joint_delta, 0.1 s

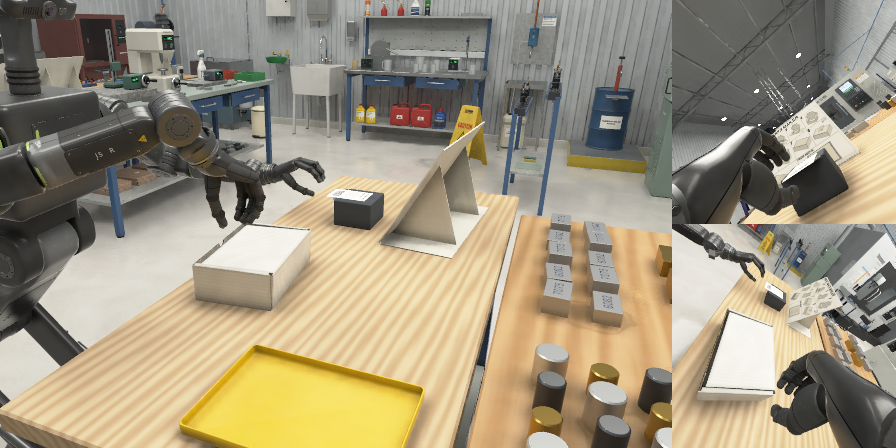R joints 94 39 -74 78 103 -72 -25, 561 -141 203, 0 0 -100, 44 90 0, 22, tips 15 28 125, 21 66 125, 4 65 125, -13 66 122, -28 68 109. L joints -8 54 6 99 34 8 21, 528 445 90, 86 -10 -50, -50 6 -87, 35, tips 15 -22 125, 21 -72 126, 4 -72 126, -12 -72 122, -28 -75 110. Torso joints 284. Base. Camera 984 -952 538, -25 90 -36, 96 27 1

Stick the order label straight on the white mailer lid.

R500500500500500500500501t500500500i500500500m500499500r500500500l500500500 L582490429448490505497499t500500500i500501500l500500500 B500500500
